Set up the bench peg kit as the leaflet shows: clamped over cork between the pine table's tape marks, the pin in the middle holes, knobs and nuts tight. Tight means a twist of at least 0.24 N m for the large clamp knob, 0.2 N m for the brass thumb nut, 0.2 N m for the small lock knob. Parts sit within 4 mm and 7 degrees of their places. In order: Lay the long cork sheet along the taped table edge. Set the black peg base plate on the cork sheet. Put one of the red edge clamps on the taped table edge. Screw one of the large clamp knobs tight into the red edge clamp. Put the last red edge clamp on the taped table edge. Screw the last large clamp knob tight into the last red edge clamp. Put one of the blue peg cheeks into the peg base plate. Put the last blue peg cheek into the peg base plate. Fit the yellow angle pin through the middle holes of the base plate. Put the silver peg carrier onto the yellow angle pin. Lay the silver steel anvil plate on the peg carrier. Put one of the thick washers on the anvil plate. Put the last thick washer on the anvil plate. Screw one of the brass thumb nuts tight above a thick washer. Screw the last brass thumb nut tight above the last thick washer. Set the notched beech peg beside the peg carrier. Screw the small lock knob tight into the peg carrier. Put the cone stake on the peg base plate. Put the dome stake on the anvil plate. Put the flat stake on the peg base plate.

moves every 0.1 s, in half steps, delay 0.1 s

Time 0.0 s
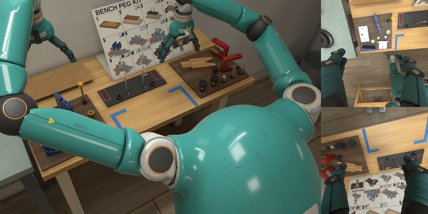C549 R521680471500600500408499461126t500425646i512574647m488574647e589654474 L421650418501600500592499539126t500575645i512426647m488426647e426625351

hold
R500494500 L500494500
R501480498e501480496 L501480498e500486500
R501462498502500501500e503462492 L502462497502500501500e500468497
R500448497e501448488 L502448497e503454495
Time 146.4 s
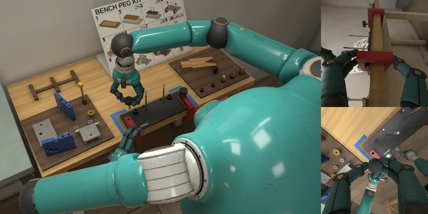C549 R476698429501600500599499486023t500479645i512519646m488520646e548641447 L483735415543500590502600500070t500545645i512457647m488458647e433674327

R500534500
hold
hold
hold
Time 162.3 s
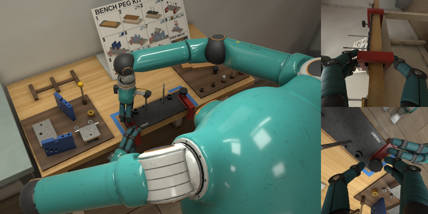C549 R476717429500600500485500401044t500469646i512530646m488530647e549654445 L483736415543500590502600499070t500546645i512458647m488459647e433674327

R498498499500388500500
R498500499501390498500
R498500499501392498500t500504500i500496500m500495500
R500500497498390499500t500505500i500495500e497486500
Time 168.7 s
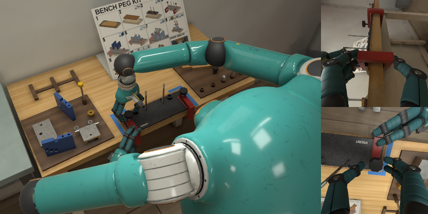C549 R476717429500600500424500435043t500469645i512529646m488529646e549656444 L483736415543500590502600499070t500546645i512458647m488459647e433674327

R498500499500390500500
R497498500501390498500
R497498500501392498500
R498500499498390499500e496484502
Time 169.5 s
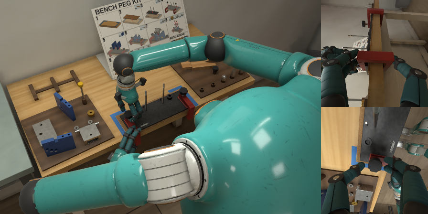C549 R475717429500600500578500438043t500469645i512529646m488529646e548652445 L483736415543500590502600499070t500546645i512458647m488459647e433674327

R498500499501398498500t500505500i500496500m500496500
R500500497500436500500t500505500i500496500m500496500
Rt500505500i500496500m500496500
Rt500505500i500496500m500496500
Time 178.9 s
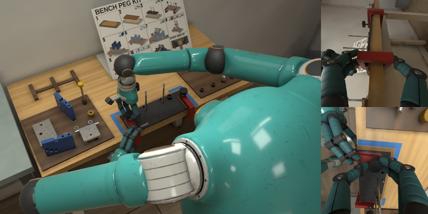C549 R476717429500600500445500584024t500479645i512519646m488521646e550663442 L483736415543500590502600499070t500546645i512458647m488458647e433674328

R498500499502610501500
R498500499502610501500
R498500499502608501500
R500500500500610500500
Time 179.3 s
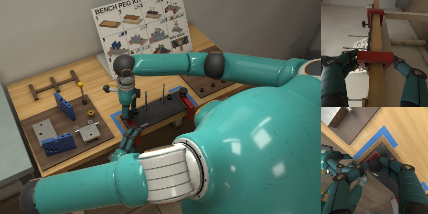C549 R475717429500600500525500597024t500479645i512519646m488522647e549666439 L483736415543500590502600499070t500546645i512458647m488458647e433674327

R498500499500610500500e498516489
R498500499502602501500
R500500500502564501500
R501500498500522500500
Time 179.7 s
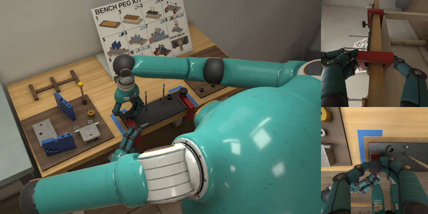C549 R475717429500600500587500549024t500479645i512519646m488522646e549670437 L483736415543500590502600499070t500546645i512458647m488458647e433674327

hold
R500500497500500500500
hold
Rt500508497i500494498m500491497
Rt500503499i500498499m500497499
R501502498500492500500t500499500i500501500m500501500
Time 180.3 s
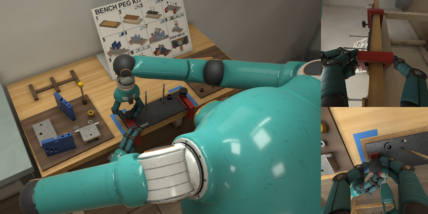C549 R475717429500600500592500540024t500479645i512519646m488522646e549671436 L483736415543500590502600499070t500546645i512458647m488458647e433674327

R501502498500454500500t500498500i500502500m500502500
R501502498500412500500t500497500i500503500m500503500
R501500498498394499500t500496500i500504500m500505500
R500500500500390497500t500493500i500509500m500506500e501474516
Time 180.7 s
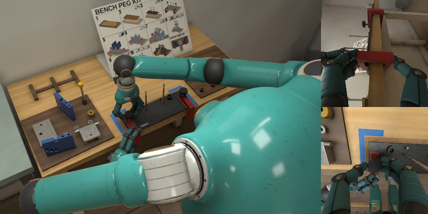C549 R475718429500600500573500568029t500476645i512522646m488523647e549670437 L483736415543500590502600499070t500546645i512458647m488458647e433674327

R502500501500390500500i500507500
R502498501500390500500
R503500500498392499500
R502500501498390499500
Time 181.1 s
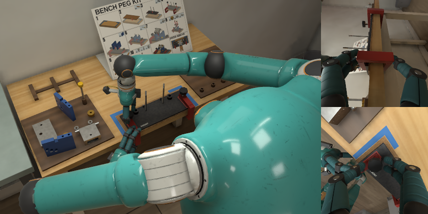C549 R476718428500600500509500600042t500470645i512529646m488529647e550665441 L483736415543500590502600499070t500546645i512458647m488458647e433674327

R502500501500390500500t500500501
R502500501500390500500e500478510
R500500503498390499500
R500498503500392497500
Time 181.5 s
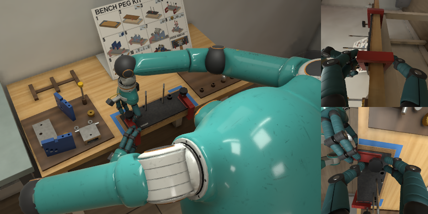C549 R476718428499600500432499574043t500469645i512530646m488529647e550662443 L483736415543500590502600499070t500546645i512458647m488458647e433674327

R502502501501390498500
R499498502500390500500
R500500503498392499500
R500500503498392499500e498482506
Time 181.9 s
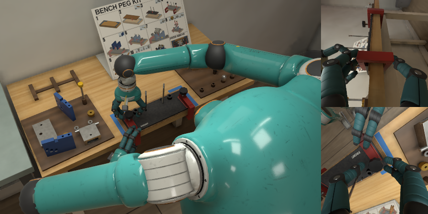C549 R476718429500600501400500500043t500469646i512530646m488529647e550658444 L483736415543500590502600499070t500546645i512458647m488458647e433674327

R499500502500392500500
R497498500500390500500
R499500502500390497500
R499500502501390498500
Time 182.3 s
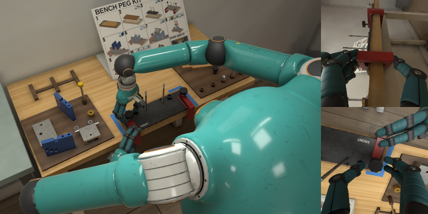C549 R476718429500600500432500427043t500469646i512530646m488529647e549655445 L483736415543500590502600499070t500546645i512458647m488458647e433674327

R498500499500390500500
R498500499498390499500
R497500500498390499500e496484502
R498500499500390500500
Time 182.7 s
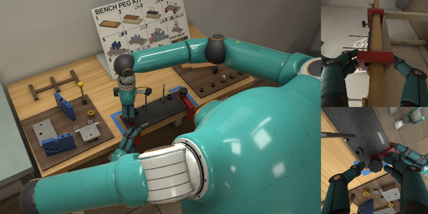C549 R476718429500600500508500400043t500469646i512530646m488529647e549654445 L483736415543500590502600499070t500546645i512458647m488458647e433674327

R500498500500392500500
R498498499501390498500t500505500i500496500m500496500
R498500499501390498500t500506500i500495500m500495500
R500500497498398499500t500506500m500495500
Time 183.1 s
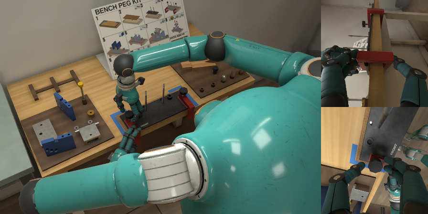C549 R475718429500600501585500448042t500470646i512529646m488529647e548651445 L483736415543500590502600499070t500546645i512458647m488458647e433674327

R500500500498438499500t500506500i500495500m500495500
R500500500500478500500t500506500i500495500m500495500
R500500500t500506500m500495500
R500500500500508500500t500501499i500495500m500495500
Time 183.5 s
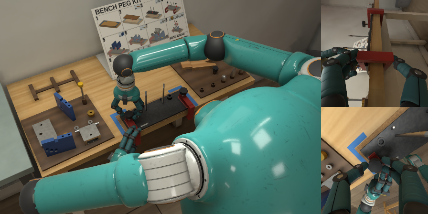C549 R475718429500600500600500493030t500477646i512524646m488523647e548651445 L483736415543500590502600499070t500546645i512458647m488458647e433674327

R500500500500546500500t500503499i500499500m500499500e500496500
R502500501502586501500t500508497i500496499m500495498
R500500503502606501500t500514496i500493498m500491497
R502500501499610502500t500516494i500490497m500488496
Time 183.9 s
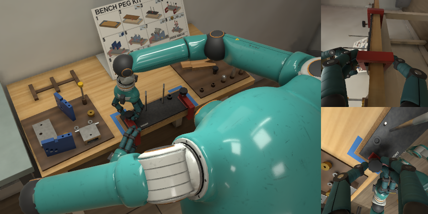C549 R475718429500600500596500471027t500478646i512522647m488522647e548650445 L483736415543500590502600499070t500546645i512458647m488458647e433674327

R500500500499610502500
R502500501500610500500i500489497m500487496e502504501
R503500500500610500500
R503500500502608501500
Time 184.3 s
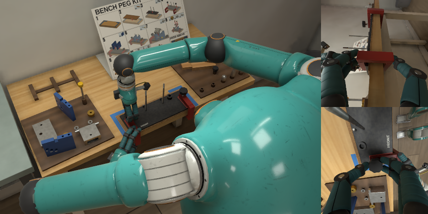C549 R476718429500600500534500406024t500480645i512521647m488522647e549653445 L483736415543500590502600499070t500546645i512458647m488458647e433674327

R500500500502610501500
R500500500502610501500
R501500498500610500500e501508498
R501500498500612500500t500512496i500491497m500489496
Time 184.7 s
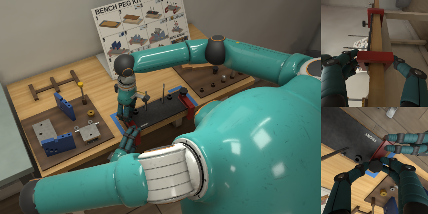C549 R476718429500600500463500407024t500480645i512521646m488522647e549655445 L483736415543500590502600499070t500546645i512458647m488458647e433674327

R500500500502612501500
R500500500502608501500
R501500498502610501500t500514495m500488496
R501500498502610501500t500515495i500490497e502510497
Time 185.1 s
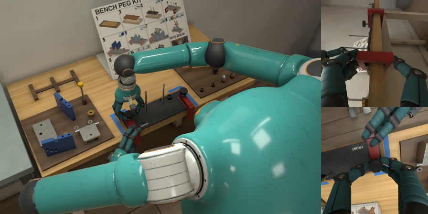C549 R476718429500600500403500474024t500480646i512521646m488522647e549658444 L483736415543500590502600499070t500546645i512458647m488458647e433674327

R498500499500610503500t500510496i500493498m500491497
R498500499500610503500
R498500499500610500500
R498500499500610500500t500511496m500490497
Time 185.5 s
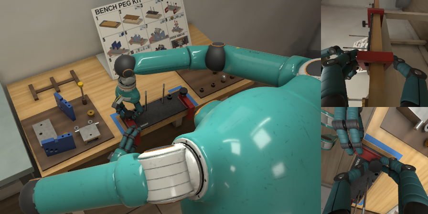C549 R476718429500600500416499554024t500480645i512521646m488522647e550661443 L483736415543500590502600499070t500545645i512458647m488458647e433674327

R498500499502610501500e500510493
R500500500502610501500 Li500516497m500516497
R499500502502610501500
R498500499500610500500
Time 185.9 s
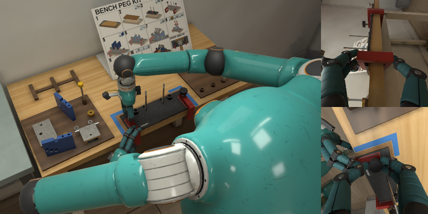C549 R476718428500600500483500598024t500480645i512521646m488522647e550664441 L483736415543500590502600499070t500545645i512458646m488458647e433674327

R498500499502610501500
R497500500502608501500t500513495i500491497m500489496e500514490
R497500500502608501500t500514495m500488496
R499500502500602500500
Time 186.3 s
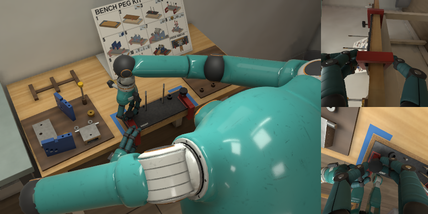C549 R475718429500600500560500580024t500480645i512521646m488522647e549668438 L483736415543500590502600499070t500545646i512457646m488457646e433674327

R500500500500566500500
hold
hold
hold
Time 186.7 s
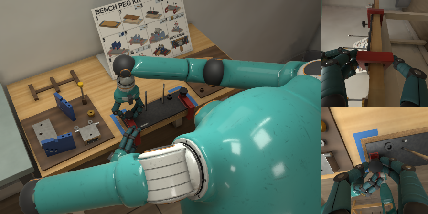C549 R475718429500600500591500541024t500480645i512520646m488522646e549670436 L483736415543500590502600499070t500545646i512457646m488457646e433674327

R500500500500500500500t500507498i500495498m500494498
R500502500500492500500t500499500i500499500m500499500
R501502498500454500500t500498500i500501500m500501500
R501500498500414500500t500497500i500503500m500503500
R501500498500396500500t500497500i500504500m500504500e503478517
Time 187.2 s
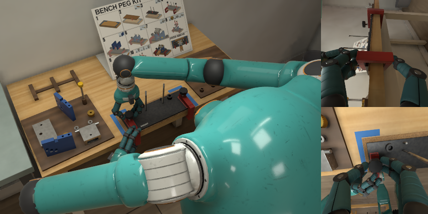C549 R475718429500600500584500554027t500478645i512521646m488522647e549670437 L483736415543500590502600499070t500545646i512457646m488457646e433674327

R500500500498392499500t500492500i500508500m500508500
R502500501498392499500t500493500i500506500m500505500
R502500501498392499500
R502500501500390500500m500501500
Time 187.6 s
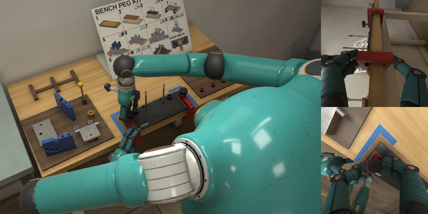C549 R475718428500600500529500596037t500473646i512527646m488528647e549666440 L483736415543500590502600499070t500545646i512457646m488457646e433674327

R503500500500390500500
R503498500500392500500e501478513
R502500501498392499500
R500500503500390497500
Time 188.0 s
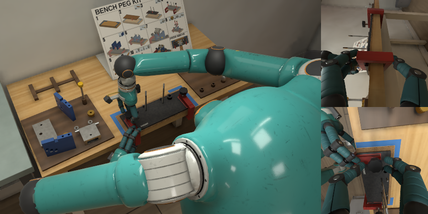C549 R476718428499600500441499581043t500469645i512529646m488529647e550662442 L483736415543500590502600499070t500545646i512457646m488457646e433674327

R502500501500390497500
R500498503500392500500
R500500503500392500500
R500500503498390499500
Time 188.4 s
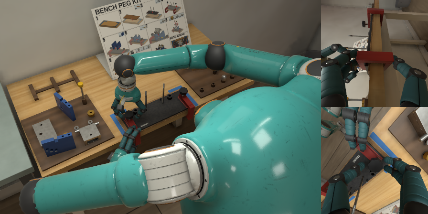C549 R476718429500600500401500512043t500469645i512529646m488529647e550659443 L483736415543500590502600499070t500545646i512457646m488457646e433674327

R499500502498390499500e497482508
R499500502500392500500
R499500502500392500500
R497498500500390500500
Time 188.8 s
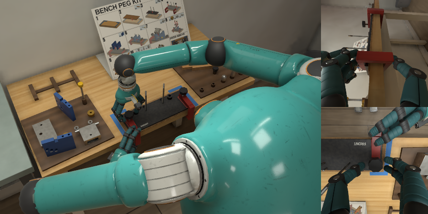C549 R476718429500600500424500435043t500469645i512529646m488529647e549656445 L483736415543500590502600499070t500545646i512457646m488457646e433674327

R499500502501390498500
R499500502501392498500
R498500499498390499500
R498500499498390499500e496484499
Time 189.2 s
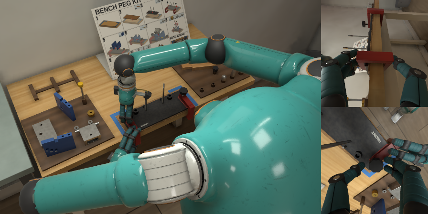C549 R476718430500600500496500400043t500469645i512529646m488529647e549654445 L483736415543500590502600499070t500545646i512457646m488457646e433674327

R498500499500390500500
R498498499500392500500
R500502497501390498500t500504500i500496500m500496500
R498500499501392498500t500505500i500495500m500495500
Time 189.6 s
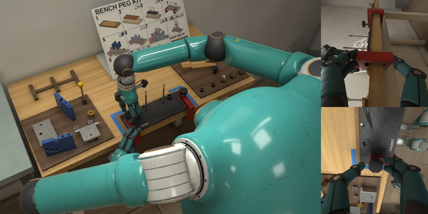C549 R475718429500600500571500429043t500469645i512529646m488529647e548651445 L483736415543500590502600499070t500545646i512457646m488457646e433674327

R498500499500398500500t500505500m500495500
R500500500500438500500t500505500i500495500m500495500
R500498500500478500500t500505500i500495500m500495500
R500498500t500505500m500495500
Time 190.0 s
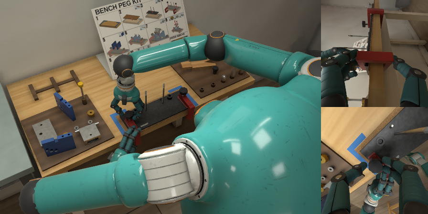C549 R475718429500600500599500489032t500475645i512525646m488524647e548651445 L483736415543500590502600499070t500545646i512457646m488457646e433674327

R500500500500500500500t500505500i500495500m500499500
R500500500t500500499i500495500m500500499
R500496500t500511496i500492498m500490497
R500494500500508500500t500522490i500484494m500481493
R500494500500544500500t500523490e499492502
